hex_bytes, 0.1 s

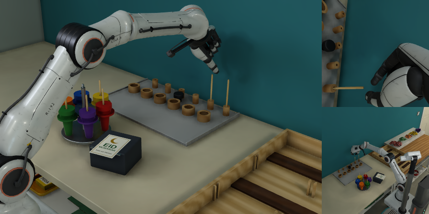R 189 599 1551, 54 82 19, -22 -8 97, 6, tips 21 47 177, 22 86 178, 9 62 106, -14 57 93, -30 55 84. Base. Camera 779, 0 44 90, 100 0 0

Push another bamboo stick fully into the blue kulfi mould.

8027FE8078027FC809F56800800800800800800800800800800800800800800800800800800
